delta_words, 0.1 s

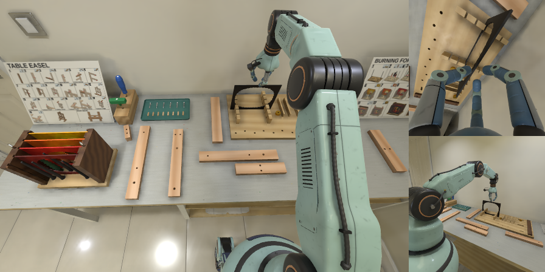R 253 531 646, 0 100 9, 0 -9 100, 25, tips 0 -20 146, 18 11 146, -18 10 147. Base. Camera 742, 0 84 55, 100 0 0

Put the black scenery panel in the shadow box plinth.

R left 1 down 3 away 1 tipaway 0 open 1t500500501i500500500m500500500 B500500500
